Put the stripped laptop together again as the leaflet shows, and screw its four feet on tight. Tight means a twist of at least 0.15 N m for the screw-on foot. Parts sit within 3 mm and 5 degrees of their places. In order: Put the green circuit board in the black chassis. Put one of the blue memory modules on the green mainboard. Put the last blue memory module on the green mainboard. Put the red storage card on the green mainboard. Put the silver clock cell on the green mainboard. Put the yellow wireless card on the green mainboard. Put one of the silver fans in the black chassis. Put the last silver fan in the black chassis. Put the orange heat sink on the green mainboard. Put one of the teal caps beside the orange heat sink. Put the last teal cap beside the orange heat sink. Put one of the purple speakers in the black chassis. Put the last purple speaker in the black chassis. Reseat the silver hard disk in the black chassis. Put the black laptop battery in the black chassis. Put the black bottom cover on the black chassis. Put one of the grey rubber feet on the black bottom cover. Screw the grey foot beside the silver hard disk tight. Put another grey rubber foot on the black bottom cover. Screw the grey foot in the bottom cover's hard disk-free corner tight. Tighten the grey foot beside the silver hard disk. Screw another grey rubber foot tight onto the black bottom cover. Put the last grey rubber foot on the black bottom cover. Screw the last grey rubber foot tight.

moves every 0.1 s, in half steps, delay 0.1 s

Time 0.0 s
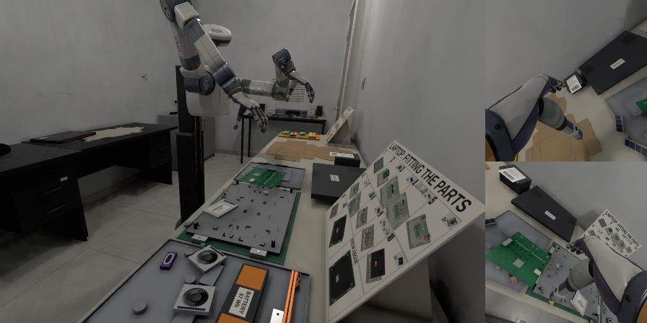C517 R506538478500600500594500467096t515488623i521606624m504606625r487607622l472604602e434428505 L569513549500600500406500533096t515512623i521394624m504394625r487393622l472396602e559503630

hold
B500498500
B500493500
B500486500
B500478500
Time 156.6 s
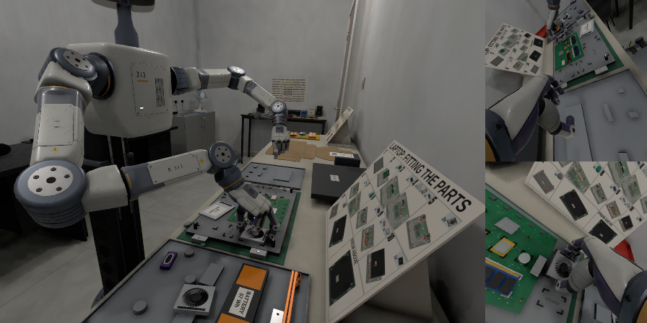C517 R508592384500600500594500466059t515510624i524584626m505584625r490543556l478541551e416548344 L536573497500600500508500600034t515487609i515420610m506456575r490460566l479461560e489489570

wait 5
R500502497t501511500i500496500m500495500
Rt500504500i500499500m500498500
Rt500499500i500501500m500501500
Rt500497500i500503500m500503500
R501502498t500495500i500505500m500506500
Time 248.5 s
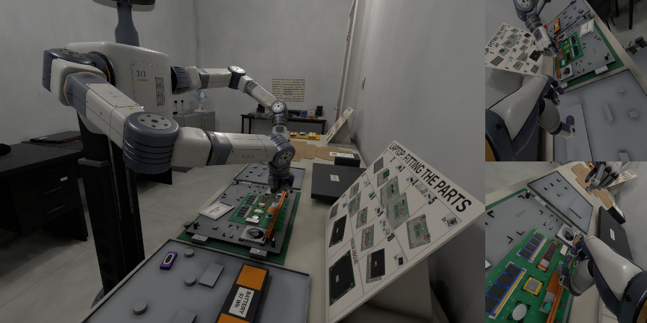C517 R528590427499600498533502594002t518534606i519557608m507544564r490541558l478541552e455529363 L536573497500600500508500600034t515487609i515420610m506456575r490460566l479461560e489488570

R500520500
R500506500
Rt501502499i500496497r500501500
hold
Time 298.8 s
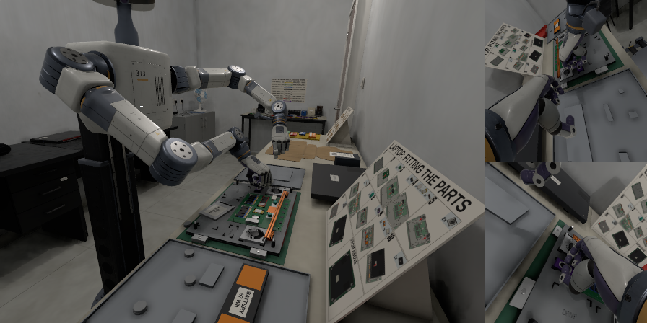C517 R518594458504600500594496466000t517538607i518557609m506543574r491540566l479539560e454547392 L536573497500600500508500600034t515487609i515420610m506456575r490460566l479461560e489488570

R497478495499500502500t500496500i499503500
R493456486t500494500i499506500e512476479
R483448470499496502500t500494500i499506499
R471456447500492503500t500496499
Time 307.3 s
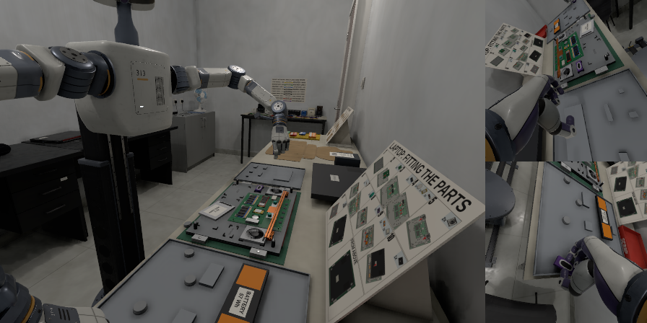C517 R441597302489598486573518566008t518530607i518563608m507543564r490541557l479540551e370503323 L536573497500600500508500600034t515487609i515420610m506456575r490460566l479461560e489488570

R500484500
R505474504500502500500
R509462511501504498500
R518460528501510498500
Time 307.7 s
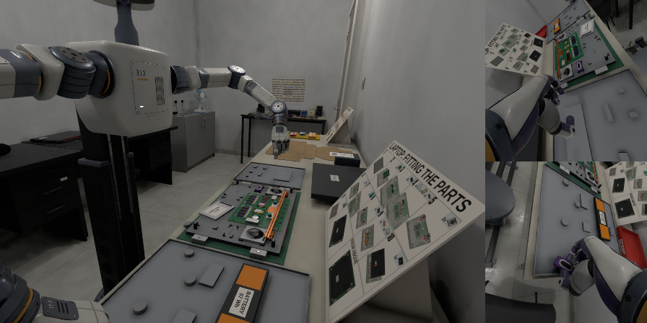C517 R442593302489598486574517565009t518530607i518563608m507544563r490542556l478541551e368501323 L536573497500600500508500600034t515487609i515420610m506456575r490460566l479461560e489488570

R528470550503520497500
R540480568501526496500
R545488577502530494500
R551494582502530494500
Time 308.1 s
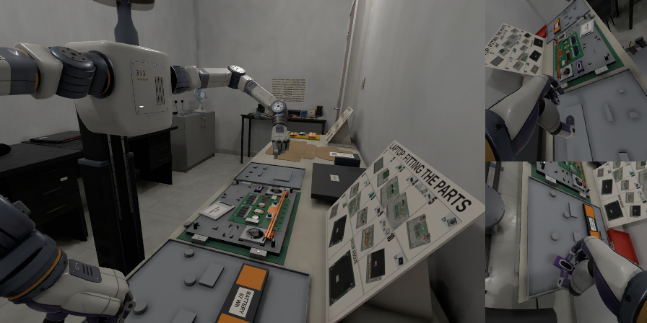C517 R448587314490599488583515554009t518530607i518563608m507544563r490542556l478541551e365499324 L536573497500600500508500600034t515487609i515420610m506456575r490460566l479461560e489488570

R549498581504530495500
R549500581504532495500
R549500578502532494500
R551500582502532494500e531512492
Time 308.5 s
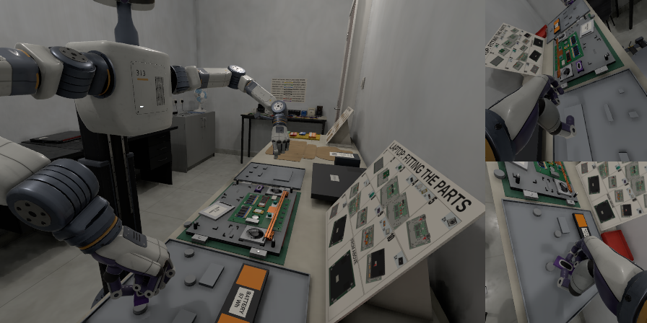C517 R459586331491599492593511534009t518530607i518563608m507544563r490542556l478541551e368501323 L536573497500600500508500600034t515487609i515420610m506456575r490460566l479461560e489488570

R550498584502532494500
R552496581502532494500
R551496580502532494500
R552494578502534494500
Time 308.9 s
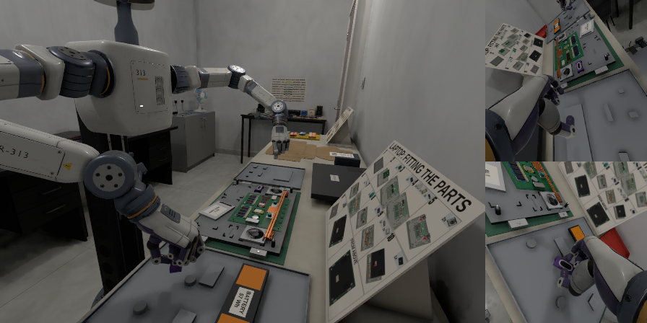C517 R469586349494600496599507512008t518530607i518563608m507544563r490542556l478541551e377506322 L536573497500600500508500600034t515487609i515420610m506456575r490460566l479461560e489488570

R551494580502534494500
R551498582502534494500e578546503
R549502581502532494500
R547506584502532494500
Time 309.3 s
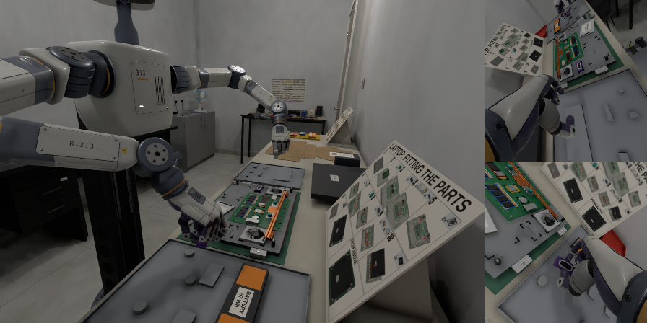C517 R480585366497600499599503488008t518530607i518563608m507544563r490542556l478541551e393516323 L536573497500600500508500600034t515487609i515420610m506456575r490460566l479461560e489488570

R542506583502532494500
R541512579501526496500
R540520568501518498500
R531528547501510498500
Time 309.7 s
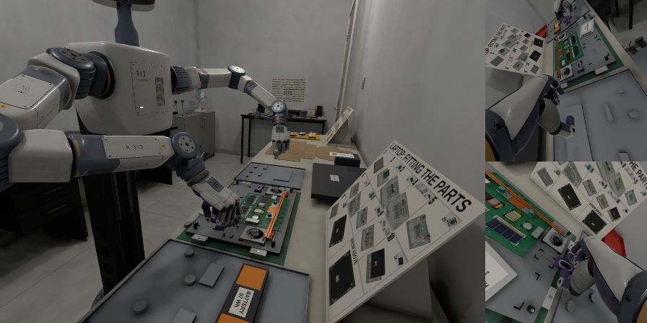C517 R489587383500600501595500468008t518530607i518563608m507544563r490542556l478541551e410528330 L536573497500600500508500600034t515487609i515420610m506456575r490460566l479461560e489488570

R515532523
R502526504e506508508
hold
hold
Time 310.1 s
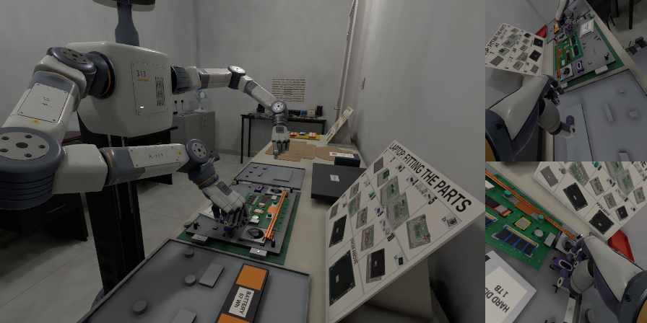C517 R492593387501600501594499466008t518530607i518563608m507544563r490542556l478541551e414532333 L536573497500600500508500600034t515487609i515420610m506456575r490460566l479461560e489488570

hold
hold
hold
hold
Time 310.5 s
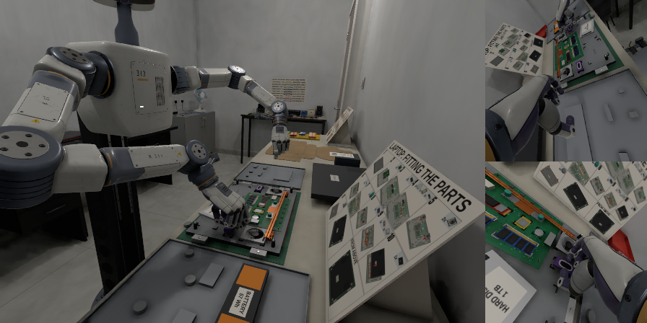C517 R492593387501600501594499466008t518530607i518563608m507544563r490542556l478541551e413531333 L536573497500600500508500600034t515487609i515420610m506456575r490460566l479461560e489488570

R501502498507498504500
R503504497515496504500
R501504496515496504500t498503498m500501500r500501500l500501500
R500506497512496505500
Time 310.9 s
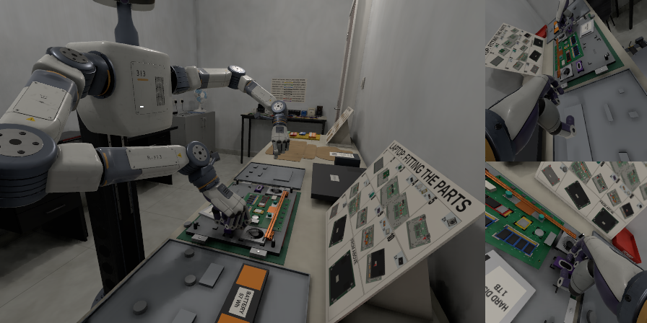C517 R492594387498600508595504468009t517530607i518563608m507545563r490543556l478541551e412530332 L536573497500600500508500600034t515487609i515420610m506456575r490460566l479461560e489488570

R501506498
R502506501
hold
hold
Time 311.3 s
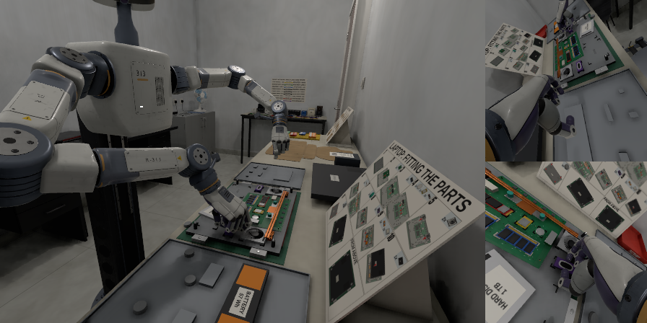C517 R492595387497599511595506469009t516530607i518563608m507545563r490543556l478542551e411530331 L536573497500600500508500600034t515487609i515420610m506456575r490460566l479461560e489488570

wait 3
R498500499498504499500
R498498499496508499500
R499498502496508499500
R500500503496506499500
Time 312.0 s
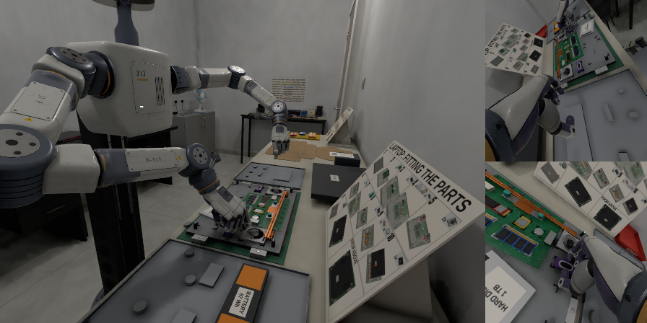C517 R492594387498600509593505465009t516530607i518563608m507545563r490543556l478542551e412531332 L536573497500600500508500600034t515487609i515420610m506456575r490460566l479461560e489488570

hold
R500500500500502500500
R500500500
hold
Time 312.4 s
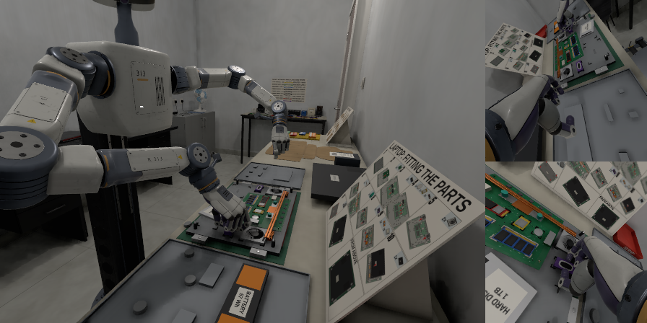C517 R492594387499600508593504463009t516530607i518563608m507545563r490543556l478542551e412532332 L536573497500600500508500600034t515487609i515420610m506456575r490460566l479461560e489488570

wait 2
R499502502
R499504502t501503498
R500504500
hold
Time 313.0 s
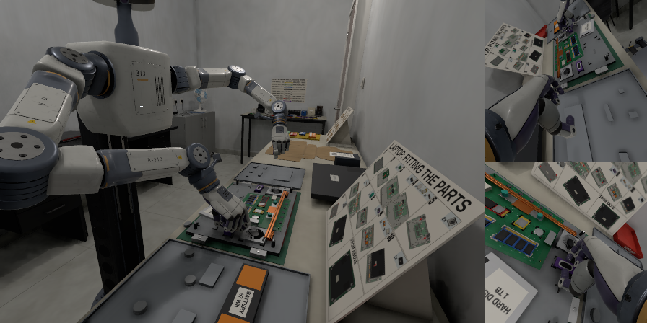C517 R492595388499600508593504463009t516530607i518563608m507545563r490543556l478542551e412532333 L536573497500600500508500600034t515487609i515420610m506456575r490460566l479461560e489488570

R501504498
R500506500
R500500500
hold
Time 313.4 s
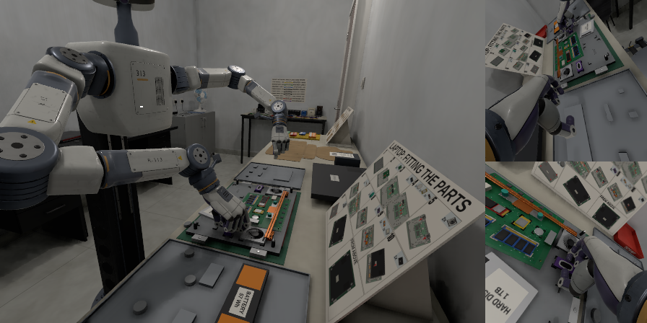C517 R492595388499600508593504463009t517530606i518563608m507545563r490543556l478542551e412532333 L536573497500600500508500600034t515487609i515420610m506456575r490460566l479461560e489488570

R501500498
hold
hold
hold
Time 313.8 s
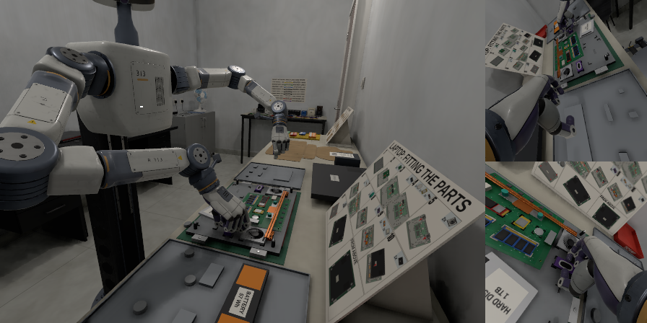C517 R492595387498600508593504463009t517530607i518563608m507545563r490543556l478542551e412532333 L536573497500600500508500600034t515487609i515420610m506456575r490460566l479461560e489488570

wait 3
R503502500
hold
R502502501
hold
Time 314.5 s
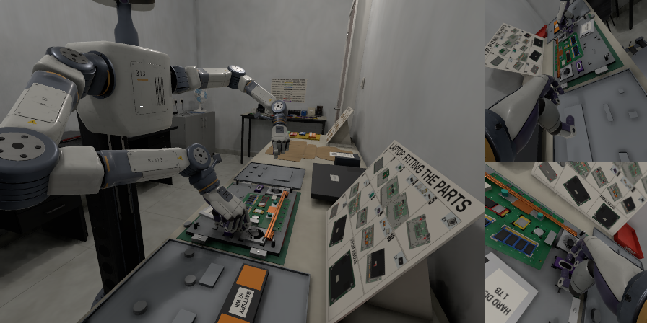C517 R492595388499600508593504463009t517530606i518563608m507545563r490543556l478542551e412532333 L536573497500600500508500600034t515487609i515420610m506456575r490460566l479461560e489488570

R502502501
hold
hold
hold
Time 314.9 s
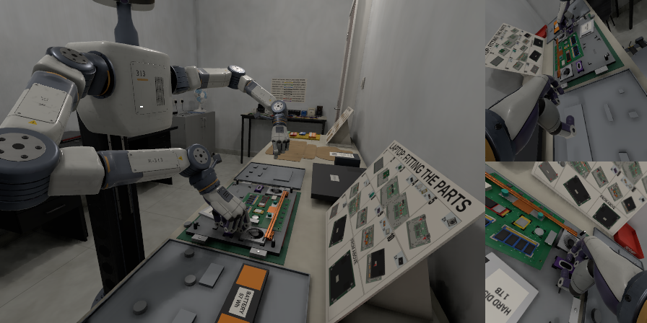C517 R492595388499600508593504463009t517530606i518563608m507545563r490543556l478542551e412532333 L536573497500600500508500600034t515487609i515420610m506456575r490460566l479461560e489488570

hold
Rt500501499i500497499
Rt501500500i500499500
Rt500498500i500502500
Rt500495500i500505500
hold
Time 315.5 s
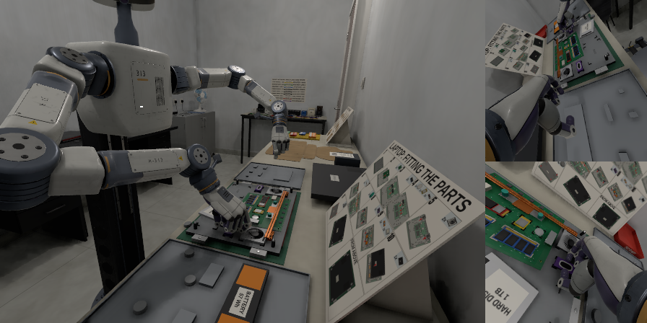C517 R492595388499600508593504463012t517528607i518565609m507545563r490543556l478542551e412532333 L536573497500600500508500600034t515487609i515420610m506456575r490460566l479461560e489488570

hold
Ri499502499m500499505r500500503l500499501
Rm500498507r500498506l501498505
R500498500m500498508r500499504l500499503
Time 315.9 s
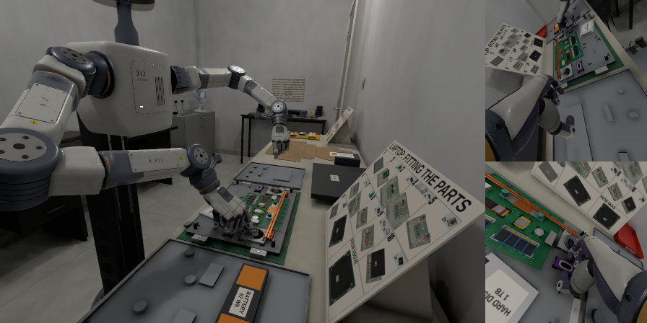C517 R492595388499600508593504463016t517525607i517568608m507544567r490542559l478541553e412532333 L536573497500600500508500600034t515487609i515420610m506456575r490460566l479461560e489488570

R499494502m500500506r500498505l501499505
R499490502497498500500l501499504
R500488500493496496500m500500502r500498503
R500488500488496495500t501512500i502489500r500500503l500499503
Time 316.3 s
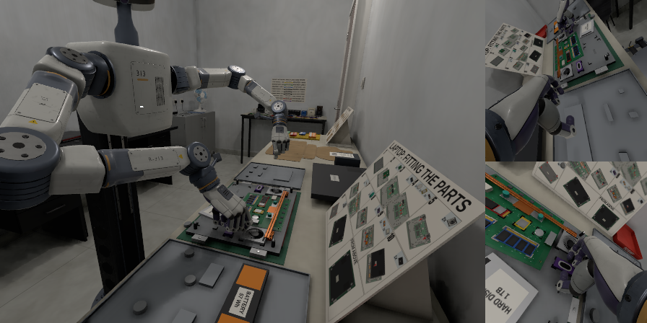C517 R492593388499600506593503464016t517525607i517569608m507544573r490540564l479539558e413532333 L536573497500600500508500600034t515487609i515420610m506456575r490460566l479461560e489488570

R500494500488496495500t500502499i500498499r500500502l500500501
R500498500490496497500t501503500i501497500m500500501l500500501
Rt500505500i500495500
Ri500496500
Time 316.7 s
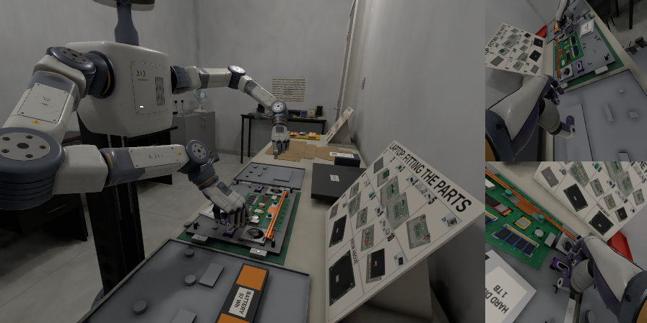C517 R492593387502600499594498466006t517531607i518563608m507543574r490540566l479539559e414532333 L536573497500600500508500600034t515487609i515420610m506456575r490460566l479461560e489488570

Rt500502500i500495500
Rt500501500
hold
Rt500502500i500499500
Rt501500499i501497499m500500499
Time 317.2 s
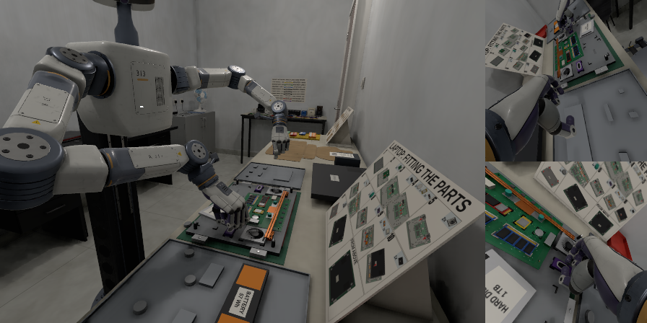C517 R492593387502600499594498466000t517536607i518558608m507543574r490540566l479539560e414532333 L536573497500600500508500600034t515487609i515420610m506456575r490460566l479461560e489488570

R500504500i500499499
R500506500t500502498i500497498m500500498r500500499l500500499
R500506500t500501500i500501500m500500501r500500501l501500500
R502504501i500501501r500500501
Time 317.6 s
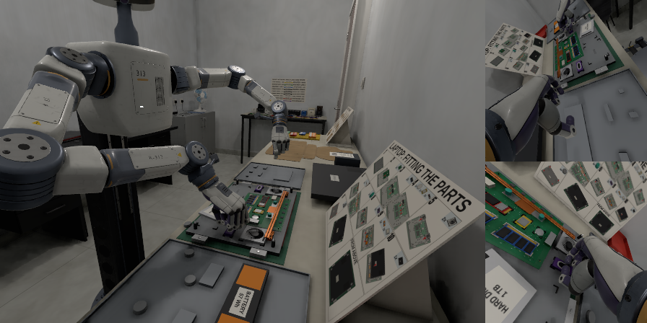C517 R492594387502600499594498466000t518537605i519556607m507543573r490540566l479539559e413533333 L536573497500600500508500600034t515487609i515420610m506456575r490460566l479461560e489488570

R500504503t500500501
R499504502
R498504499
R500504497
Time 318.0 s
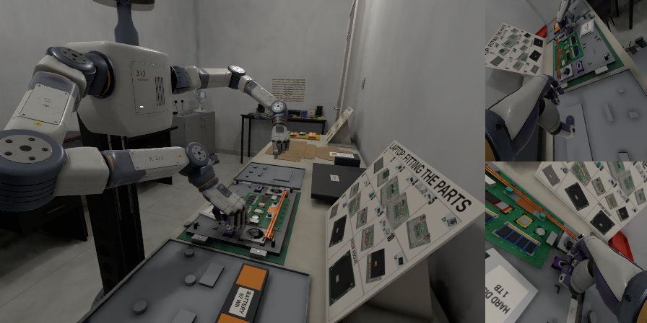C517 R492594388502600499594498466000t518537606i519557608m507543575r490540567l479539560e413533334 L536573497500600500508500600034t515487609i515420610m506456575r490460566l479461560e489488570

R500506497
R501506498
R500508500
hold
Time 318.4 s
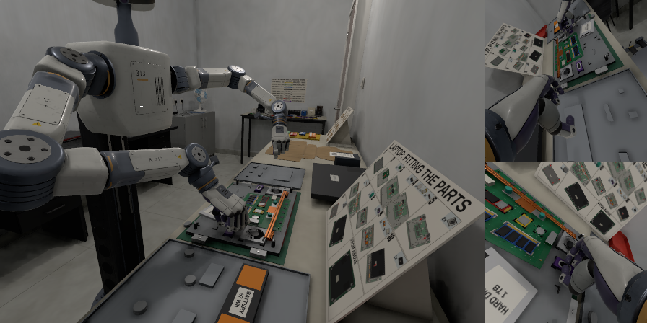C517 R492595387502600499594498466000t518537606i519557607m507543575r490540567l479539560e413533334 L536573497500600500508500600034t515487609i515420610m506456575r490460566l479461560e489488570

R498510499i499501501
R498512499
R500500500t499499501
hold
R501502498t500499501
Ri499501501
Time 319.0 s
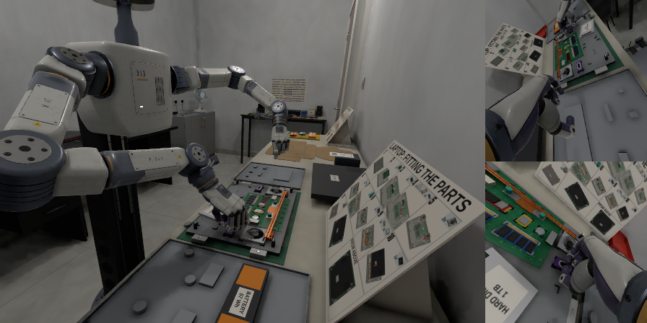C517 R492595387502600499594498466000t517537606i519557607m507543575r490540567l479539560e413533334 L536573497500600500508500600034t515487609i515420610m506456575r490460566l479461560e489488570

hold
hold
R497488503t500494501i498507501
R495472509t500492500i498509501
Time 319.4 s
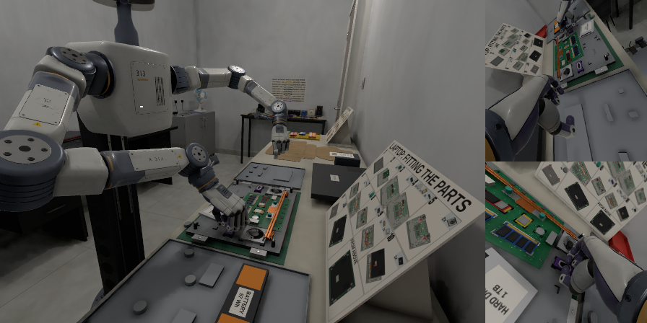C517 R492594387502600499594498466000t517536606i518557608m507543575r490540567l479539560e413533333 L536573497500600500508500600034t515487609i515420610m506456575r490460566l479461560e489488570

R488464524500506500500t499486501i498515500
R479468540498510499500t500495499i500504499
R472478555500514497500t499488502i499511499
R471488562500518497500t500495500i500504499
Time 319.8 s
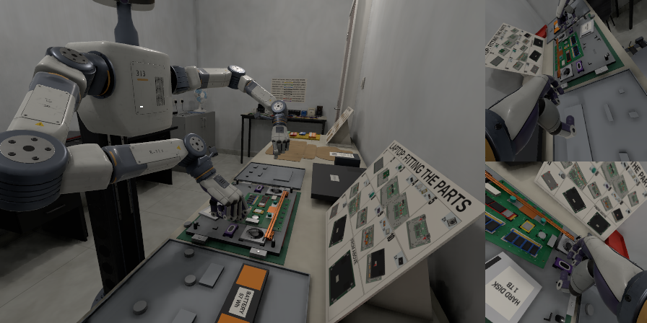C517 R489588393503600499592497462016t517525607i517570608m507543575r490540567l479539560e417535336 L536573497500600500508500600034t515487609i515420610m506456575r490460566l479461560e489488570

R471494565498520499500t498488506i498514510e542538543
R470498566498518499500t499494505i498508510
R471498562498516499500t499491508i499510511
R473500553498514499500t499492508i500505506
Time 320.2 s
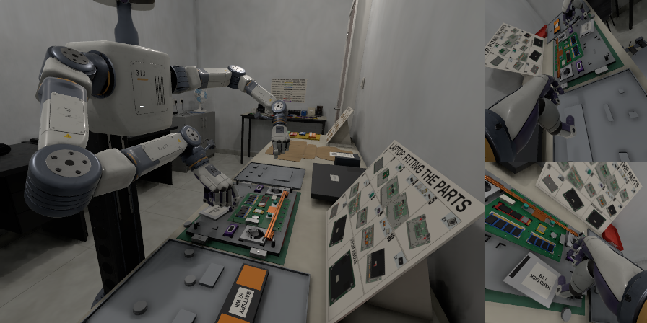C517 R482586407504600498586495450035t516514613i515583618m507543575r490540567l479539560e424544346 L536573497500600500508500600034t515487609i515420610m506456575r490460566l479461560e489488570

R480498539498512499500t499486510i500515506
R486498525500508500500t499480506i500518502
R494498513
Rt502491500i501506499
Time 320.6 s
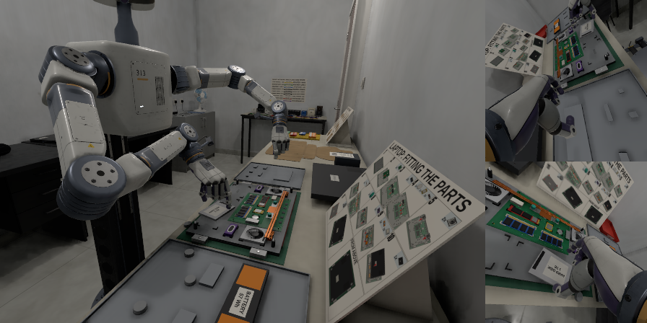C517 R479586414505600497582495444064t515494624i515603624m507543575r490540567l479539560e428548352 L536573497500600500508500600034t515487609i515420610m506456575r490460566l479461560e489488570

Rt501496500
hold
hold
hold
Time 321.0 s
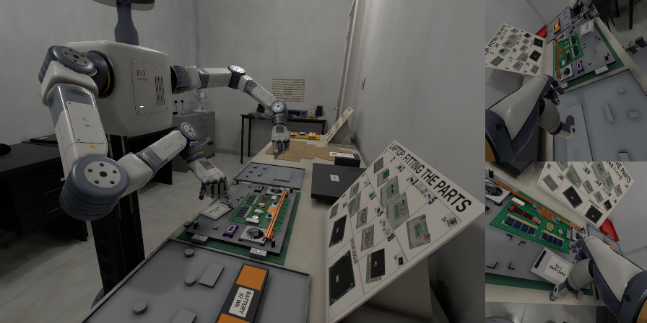C517 R479586415505600497582495444072t516488623i515606623m507543575r490540567l479539560e428548352 L536573497500600500508500600034t515487609i515420610m506456575r490460566l479461560e489488570

Ri501500500m499500503
Ri504500501m499503519
Ri506500501m498522540
Ri507500501m500547545
Rm501551528
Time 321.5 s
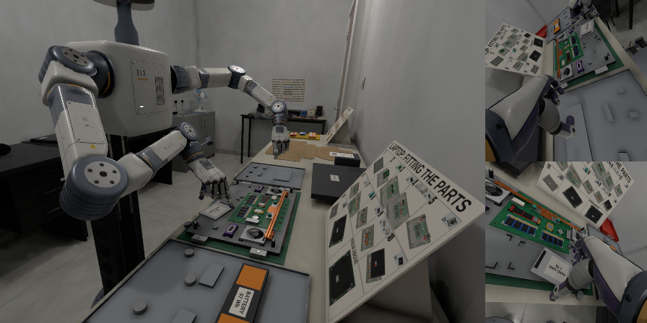C517 R479586414505600497582495444077t516488623i520606624m505554607r490540567l479539560e428548352 L536573497500600500508500600034t515487609i515420610m506456575r490460566l479461560e489488570

Rm502536509
Rm501521500
hold
hold
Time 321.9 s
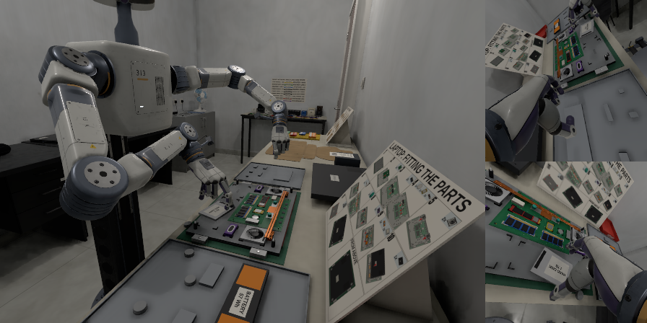C517 R479586414505600497582495444096t515488623i524604625m506603625r490540567l479539560e428548352 L536573497500600500508500600034t515487609i515420610m506456575r490460566l479461560e489488570

Rm500502500
Rt500503501i500498500m500497500
R500504500m500497500
R501508498t500508501i500497500m500496500e504498498
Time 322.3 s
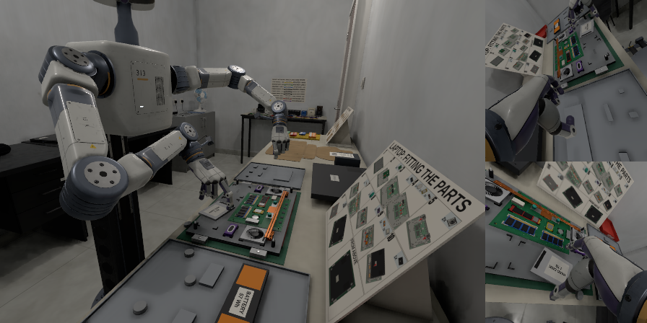C517 R479586414505600497582495444096t515490624i523600626m506603625r490540567l479539560e428548352 L536573497500600500508500600034t515487609i515420610m506456575r490460566l479461560e489488570

R501512498i500500499m500495500
R501512498t499505500i500497499m500495500
R498512499t499504500i501497498m500495500
R498510499m500495500
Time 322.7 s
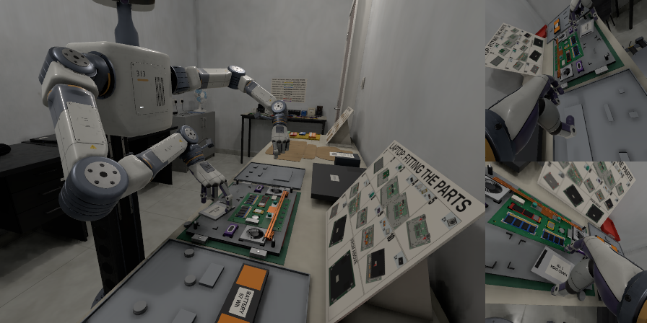C517 R479589414504600497582495444083t515497624i523594626m506598625r490540567l479539560e427549352 L536573497500600500508500600034t515487609i515420610m506456575r490460566l479461560e489488570

Rt500506500i500506499r500500499l500500499
Rt500501500i500501500l499500500
hold
Rt500498500
hold
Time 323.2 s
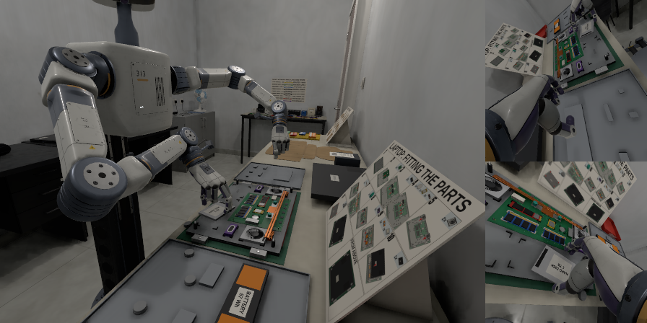C517 R479589414505600497582495444079t515500624i524594625m506594625r490540566l478539560e427549352 L536573497500600500508500600034t515487609i515420610m506456575r490460566l479461560e489488570

Rl501500500
hold
R501504498t500505500i500498500m500497500l501500499
R503508497t500502500m500498500l500500501
R500512497t500504500i500498500m500498500l500500499
R498512499t500499500i500499500m501500500l500500501
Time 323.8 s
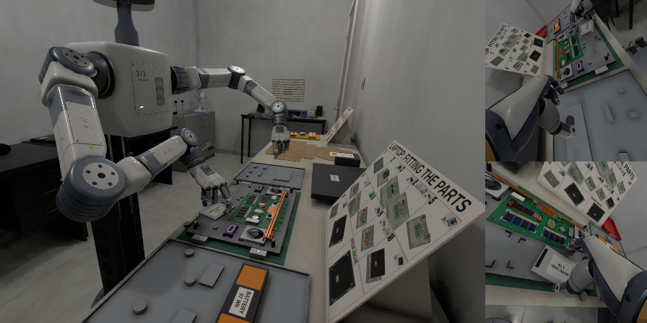C517 R479591414505600497582495444074t515503624i524592625m506592625r490540566l479539560e426549351 L536573497500600500508500600034t515487609i515420610m506456575r490460566l479461560e489488570

Ri500501500m501500500
R499502502i500501500m500501500
Rm499500500
hold
R500500500
R500502500
R501506498
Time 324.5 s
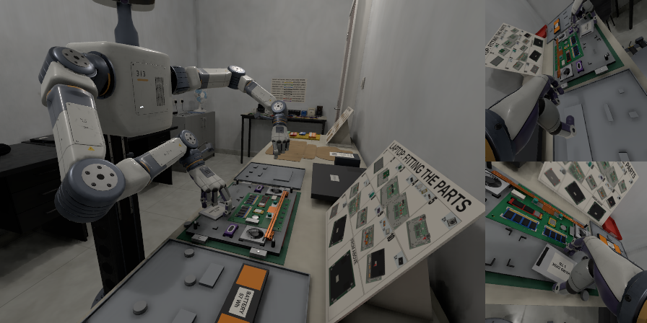C517 R479592414505600497582495444075t515502625i524593625m506592625r490540566l479539560e426549351 L536573497500600500508500600034t515487609i515420610m506456575r490460566l479461560e489488570

hold
R500504497
R498504499
R500504500
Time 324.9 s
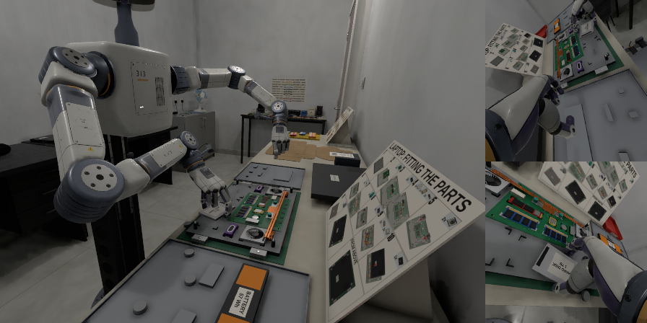C517 R479593413504600497582495444075t515502625i524593625m506592625r490540566l479539560e425550351 L536573497500600500508500600034t515487609i515420610m506456575r490460566l479461560e489488570

R502504501
hold
R500500500m501500500
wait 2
Rm501501501
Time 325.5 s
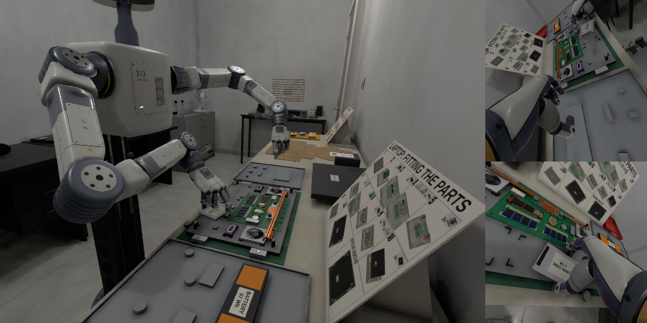C517 R479593413505600497582494444075t515502625i524593625m507592625r490540566l479539560e425550351 L536573497500600500508500600034t515487609i515420610m506456575r490460566l479461560e489488570

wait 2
Rt500502500i500498500m500498500
Rt500504500i500495500m499495500
Rt500504500
R499502502t500504500i500495500m500495500
Rt500499500i500495500m500495500
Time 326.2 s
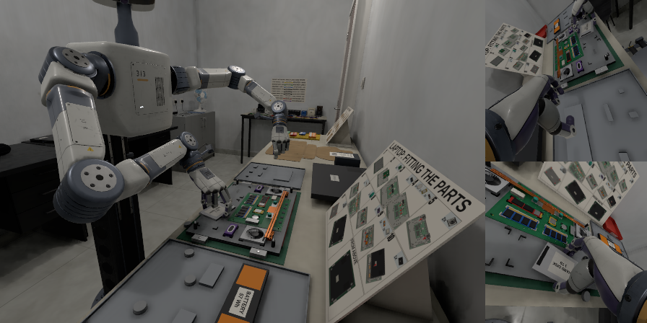C517 R479593413505600497582494444069t515505624i524588625m506589625r490540566l479539560e426550351 L536573497500600500508500600034t515487609i515420610m506456575r490460566l479461560e489488570

Ri499500500m500495500
Ri500501500m500495500
Rm500495500
R500500500t500502500i500499500m500499500l500500499
Rt501510500i500495500m500496499r500500499l500500498
Rt501517500i499492500m500493499r500500497l500500497
